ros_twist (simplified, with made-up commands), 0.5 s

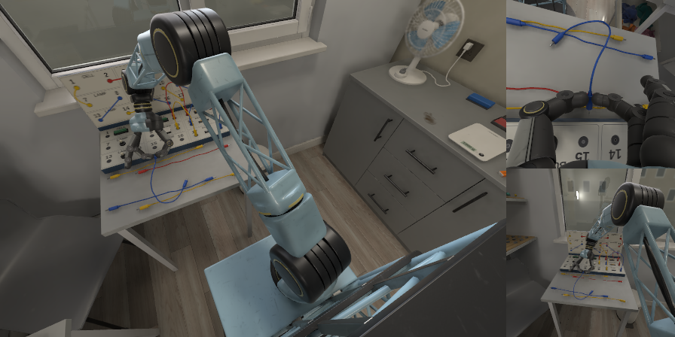R 657 273 55, -56 18 -81, 3 98 20, 4, tips 0 -16 158, 30 95 176, 0 12 160, -30 95 176. Base. Camera 7 170 693, 53 -27 -80, -46 -89 0

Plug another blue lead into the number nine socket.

twist: {linear: {x: 0.015, y: -0.007, z: -0.029}, angular: {x: 0.02, y: 0.06, z: -0.01}}
gripper: {position: 0.000}
thumb: {thumb_x: 0.000, thumb_y: 0.000, thumb_z: 0.000}
index: {index_x: 0.000, index_y: 0.000, index_z: 0.000}
middle: {middle_x: 0.000, middle_y: 0.000, middle_z: 0.000}
ring: {ring_x: 0.000, ring_y: 0.000, ring_z: 0.000}
cmd_vel: {linear: {x: 0.000, y: 0.000}, angular: {z: 0.000}}
